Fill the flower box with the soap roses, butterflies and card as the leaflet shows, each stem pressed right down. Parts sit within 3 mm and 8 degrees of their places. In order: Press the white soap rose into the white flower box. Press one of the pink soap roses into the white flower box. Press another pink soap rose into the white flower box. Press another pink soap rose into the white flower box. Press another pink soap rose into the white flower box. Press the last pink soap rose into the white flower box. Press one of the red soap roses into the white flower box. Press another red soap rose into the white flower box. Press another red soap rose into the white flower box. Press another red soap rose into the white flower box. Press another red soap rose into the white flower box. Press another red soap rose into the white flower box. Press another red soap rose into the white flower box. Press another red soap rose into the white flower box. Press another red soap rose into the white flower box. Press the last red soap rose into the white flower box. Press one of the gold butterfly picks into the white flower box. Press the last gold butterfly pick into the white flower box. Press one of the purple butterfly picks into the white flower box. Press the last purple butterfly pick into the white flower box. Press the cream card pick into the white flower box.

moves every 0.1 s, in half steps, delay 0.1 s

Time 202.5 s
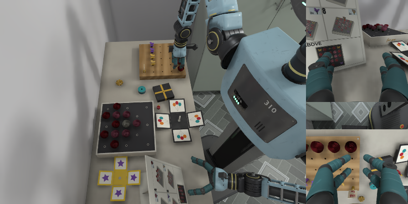C558 R531697435499600499506499400027t518478631i519522631m481522631r481478631e541567430 L536711290405526519520500598112t519566631i519434631m481434631r481566631e649656256

R523532515
R509524504
R503512502
hold
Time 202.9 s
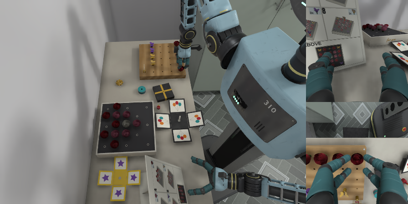C558 R535702437500600499506499400027t518478631i519522631m481522631r481478631e529571429 L536711290405526519520500598112t519566631i519434631m481434631r481566631e649656256

R503500500
hold
hold
R500500497
